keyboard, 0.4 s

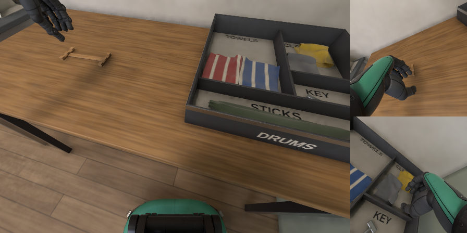R 514 195 389, 2 100 8, 27 -8 96, 34, tips 15 23 124, 21 71 126, 4 72 125, -13 71 122, -28 74 109. L -292 181 390, 17 98 8, -1 8 -100, 31, tips 15 -24 124, 21 -70 125, 4 -70 125, -13 -71 122, -28 -72 110. Base. Head 0 43. Camera 387, 0 83 55, 100 0 0

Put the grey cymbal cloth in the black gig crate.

R> a39 r30 s47 i1 q2 z53 thumb 0 -22 0 index 0 22 0 middle 0 22 0 ring 0 23 0 little -1 21 -5 L> d4 r8 s11 i1 z53 thumb 0 23 0 index 0 -21 0 middle 0 -23 0 ring 0 -23 -1 little 0 -23 -4
